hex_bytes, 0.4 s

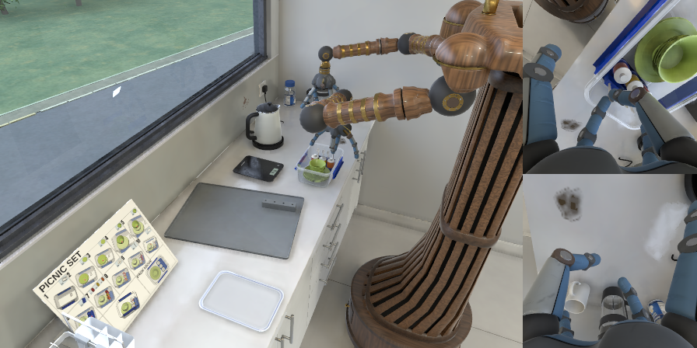R 333 933 2030, 0 100 -2, -55 2 84, 53, tips 0 -37 179, 146 0 158, 0 36 179, -146 0 157. L 345 1000 1627, -5 100 5, -44 2 -90, 1, tips 0 11 179, 115 0 177, 0 -10 179, -116 0 177. Base. Camera 1102, -1 57 82, 100 2 0

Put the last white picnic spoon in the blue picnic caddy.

800800800800800800BA2800800800800800800800800800800800800800800800800800800F9380081E8028008008008007DA802800800800800800800
